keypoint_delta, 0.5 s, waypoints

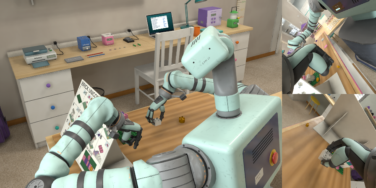R 43 676 1076, -1 100 -1, -90 -1 -44, 28, tips 13 18 105, 20 59 105, 6 59 105. L -45 586 775, 3 100 1, -84 3 -54, 0, tips 18 -37 67, 15 -40 105, 5 -37 63. Base. Camera 797, -2 45 89, 100 4 0

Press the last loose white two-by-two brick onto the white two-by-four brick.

R394469533485499494512500506t501507498i500496499m500497499 L500500500500500499500500499t501500500i500500501m500500500 B500500500
